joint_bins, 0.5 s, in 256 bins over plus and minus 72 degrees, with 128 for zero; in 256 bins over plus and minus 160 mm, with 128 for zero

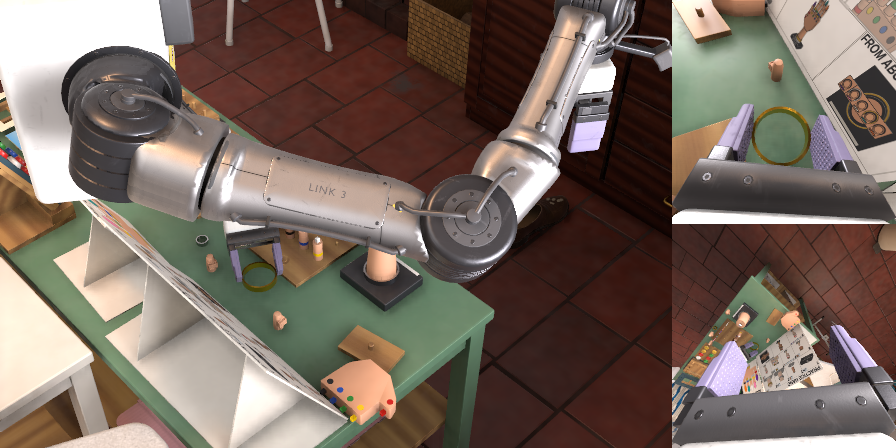R joints 75 21 -56 84 71 -115 54, 590 -121 559, 0 0 -100, 0 -100 0, 94. L joints -19 32 -33 83 103 -46 63, 177 161 46, 7 -86 -50, -100 -8 0, 63. Torso joints 623. Camera 157 -1082 1350, 9 71 -69, 99 -14 -2

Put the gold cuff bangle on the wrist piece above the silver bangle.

128 128 128 128 128 128 128 255 146 135 122 142 120 127 160 145 129
